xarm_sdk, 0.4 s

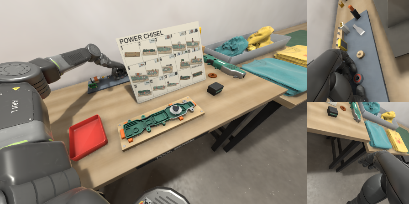R 332 -335 204, 0 0 -100, 97 26 0, 96, tips 15 -12 123, 21 106 124, 4 106 125, -13 107 122, -28 104 102. L 589 543 7, 0 0 -100, -92 39 -1, 19, tips 17 -23 107, 17 -70 108, 6 -44 74, -10 -40 66, -21 -39 60. Base. Head 29 35. Camera 171 43 376, 58 39 -71, 47 -88 -10
right.set_servo_cartesian([331.9, -335.0, 204.2, -179.8, -0.1, 105.0])
right.set_gripper_position(850)
right.move_thumb(15.0, -12.0, 123.1)
right.move_index(21.1, 105.7, 124.2)
right.move_middle(4.0, 106.2, 125.3)
right.move_ring(-12.5, 106.7, 121.6)
right.move_little(-28.2, 104.4, 102.2)
left.set_servo_cartesian([589.1, 542.7, 7.2, -179.7, 0.0, -113.0])
left.set_gripper_position(168)
left.move_thumb(16.5, -23.0, 106.7)
left.move_index(17.0, -70.4, 107.8)
left.move_middle(6.2, -43.6, 74.1)
left.move_ring(-10.1, -40.3, 66.4)
left.move_little(-21.1, -39.0, 60.0)
base.move(0.0, 0.0, 0.0)
head.move(28.6, 35.4)

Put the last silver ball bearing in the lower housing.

left.set_servo_cartesian([588.6, 543.1, 4.8, -179.7, 0.0, -113.0])
left.set_gripper_position(108)
left.move_thumb(17.6, -28.0, 106.7)
left.move_index(17.1, -65.4, 107.6)
left.move_middle(6.2, -43.6, 74.2)
left.move_ring(-10.1, -40.3, 66.5)
left.move_little(-21.0, -39.0, 60.1)
base.move(-0.1, 0.0, 0.0)
